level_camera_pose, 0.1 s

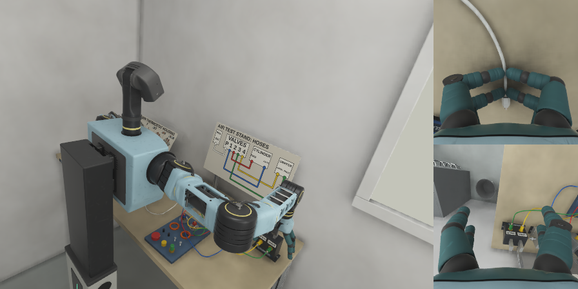R 307 638 672, -1 100 0, -86 0 50, 112, tips 19 -66 131, 19 66 131, -19 66 131, -19 -66 131. L -250 860 1120, 0 100 0, -99 0 17, 0, tips 19 7 110, 19 -9 109, -19 -8 110, -19 8 110. Base. Camera 856, 6 39 92, 99 -15 0
R577660418499600500414500550112t500500500i500500500m500500500r500500500 L437715530500600500401500517000t500500500i500500500m500500500r500500500 B500500500

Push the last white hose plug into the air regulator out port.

R577659418499600500414500550111 L438712530500600500401500517000t500497498i500504498m500503497r500497497
